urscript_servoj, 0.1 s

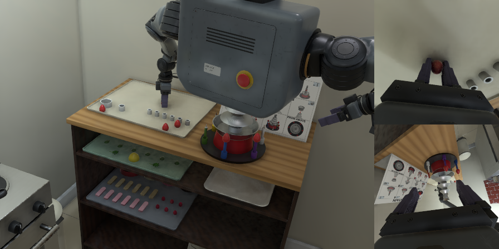R joints -53 116 19 126 -8 21 60, 376 -182 269, 7 76 -64, -100 9 0, 94. L joints 67 50 -118 39 -47 23 -135, 463 614 17, 0 0 -100, -73 -69 0, 29. Torso joints 609. Base. Camera -896 -429 861, 73 48 -49, 58 -81 7
servoj([-0.9259, 2.0300, 0.3237, 2.1947, -0.1470, 0.3664, 1.0430]) # right
rq_move(0) # right
servoj([1.1730, 0.8760, -2.0640, 0.6876, -0.8156, 0.3944, -2.3496]) # left
rq_move(177) # left
set_torso([0.609])
set_base([0.000, 0.000, 0.0000])

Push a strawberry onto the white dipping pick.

servoj([1.2142, 0.9152, -2.0590, 0.7527, -0.8442, 0.3633, -2.3530]) # left
rq_move(193) # left
set_base([0.000, 0.000, -0.0001])
